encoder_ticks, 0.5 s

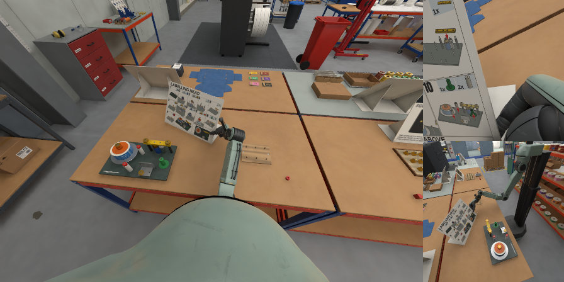R joints 7 18 97 26 -75 49, 714 77 76, 17 78 -61, 83 -45 -34, 0, tips 20 46 148, 22 63 150, 8 54 75, -14 52 67. Torso joints 656. Base. Head 7 52. Camera 105 9 769, 61 8 -79, 12 -99 0
2122,2249,3151,2343,1191,2609,0,20,46,148,22,63,150,8,54,75,-14,52,67,656,0,0,2048,2129,2639

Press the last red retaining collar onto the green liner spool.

2126,2247,3154,2346,1188,2606,0,20,45,148,22,65,150,8,54,75,-14,52,67,656,0,0,2048,2129,2639
